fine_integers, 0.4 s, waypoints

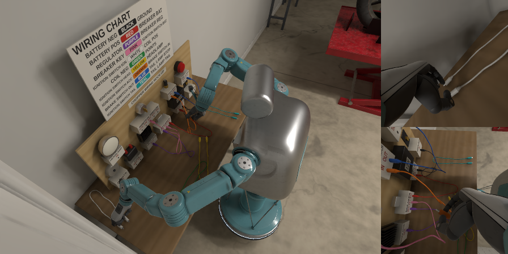R 444 53 1049, 60 46 -66, -26 -67 -70, 2, tips 18 34 106, 18 58 108, 6 44 65. L 514 593 834, -5 0 -100, -14 -99 0, 10, tips 18 -29 106, 18 -65 108, 6 -44 74. Base. Camera 15 678 1927, 35 -52 -78, -87 -49 -6
44430,5269,104913,-22959,6280,-6516,191,1833,3429,10614,1831,5808,10783,648,4431,6460,51413,59259,83442,31326,-2210,-802,1033,1753,-2893,10635,1754,-6472,10769,626,-4379,7414,0,0,0

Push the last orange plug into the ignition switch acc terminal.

49237,8459,104255,-21528,4060,-5342,0,1871,3712,10508,1898,5412,10616,649,4431,6473,51424,59285,83421,31327,-2210,-803,1021,1750,-2865,10642,1800,-6425,10720,624,-4392,7438,0,0,0
